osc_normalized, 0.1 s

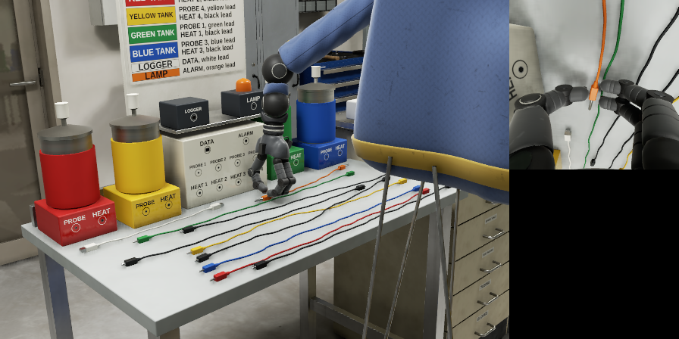R 751 -376 16, 3 12 -99, -100 9 -2, 16, tips 0 -20 158, 15 19 160, -15 19 160. Base. Camera -270 896 575, 62 -73 -28, -77 -64 -3

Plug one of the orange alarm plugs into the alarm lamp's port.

[-0.001, 0.002, -0.008, 0.000, 0.000, 0.000, 0.78, 0.000, 0.000, 0.000, 0.000, 0.000, 0.000, 0.000, 0.000, 0.000, 0.000, 0.000, 0.000]
